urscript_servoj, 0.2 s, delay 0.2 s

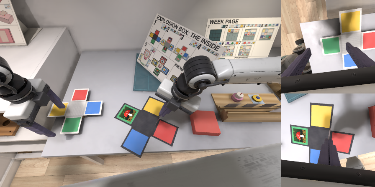R joints 78 52 -92 131 -109 76 119, 358 -144 107, 13 15 -98, -62 -76 -20, 0. L joints 102 61 -115 117 -91 74 -42, 398 278 116, 0 0 -100, 99 -11 0, 108. Torso joints 405. Base. Head -10 54. Camera 142 -12 565, 58 -10 -81, -17 -98 0
servoj([1.3532, 0.9091, -1.6018, 2.2860, -1.9066, 1.3329, 2.0849]) # right
rq_move(255) # right
servoj([1.7848, 1.0612, -2.0134, 2.0370, -1.5902, 1.2935, -0.7282]) # left
rq_move(39) # left
set_torso([0.405])
set_base([0.000, 0.000, 0.0000])
set_head([-0.1734, 0.9407])

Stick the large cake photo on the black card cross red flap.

servoj([1.2902, 0.8552, -1.6403, 2.2792, -1.9949, 1.2931, 2.0750]) # right
servoj([1.7845, 1.0622, -2.0133, 2.0370, -1.5900, 1.2928, -0.7292]) # left
set_base([0.000, 0.000, 0.0001])
set_head([-0.1734, 0.9395])
